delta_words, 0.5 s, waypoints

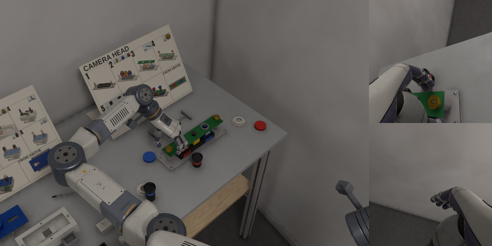R 438 823 397, 0 100 0, 95 0 30, 96, tips 15 -12 123, 21 106 124, 4 106 125, -13 107 122, -28 104 102. L -50 1016 870, -1 100 0, -94 -1 34, 58, tips 15 -10 124, 24 -83 125, 7 -83 125, -10 -40 66, -21 -39 59. Base. Camera 1097, 0 72 70, 100 0 0

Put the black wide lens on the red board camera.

R right 0 L right 37 up 20 near 7 ccw 18 close 1t500500500i500500500m500500500r500500500l501500500 B500500500
